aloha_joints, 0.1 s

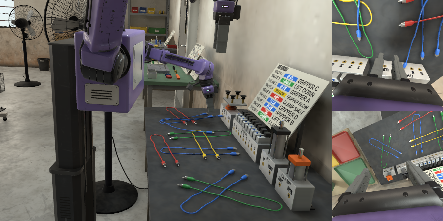R joints 170 32 42 106 4 -108 78, 391 -163 459, 0 0 -100, 0 100 0, 94. L joints 147 100 20 119 -87 -84 57, 431 419 99, 24 2 -97, -9 100 0, 24. Torso joints 834. Base. Camera 305 -1079 541, -6 95 -30, 100 8 5
[2.566, 1.743, 0.350, 2.085, -1.519, -1.470, 0.996, 0.26, 2.960, 0.562, 0.735, 1.844, 0.069, -1.887, 1.363, 1.00, 0.834, 0.000, 0.000, 0.000]

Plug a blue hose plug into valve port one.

[2.573, 1.714, 0.328, 2.082, -1.512, -1.447, 1.004, 0.26, 2.960, 0.562, 0.735, 1.844, 0.068, -1.887, 1.363, 1.00, 0.834, 0.000, 0.000, 0.001]
